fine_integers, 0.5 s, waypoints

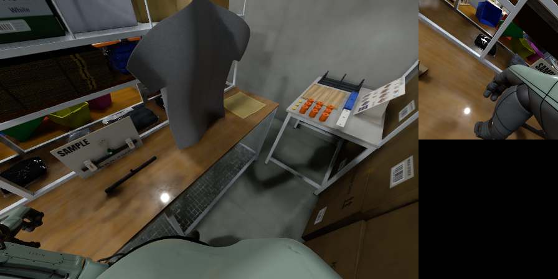R 563 338 147, 0 1 -100, 100 4 0, 57, tips 20 17 149, 30 91 150, 8 95 150, -14 48 80. Base. Head -40 46. Camera 92 -52 727, 53 -45 -72, -64 -77 0
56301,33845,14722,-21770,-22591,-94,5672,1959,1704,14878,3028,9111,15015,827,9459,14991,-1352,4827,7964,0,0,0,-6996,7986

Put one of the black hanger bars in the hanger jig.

60801,22805,13533,-21388,-23040,-2,2408,1956,3546,14883,3029,7749,15017,826,7891,14998,-1343,4812,8025,-1,0,0,-6995,7987
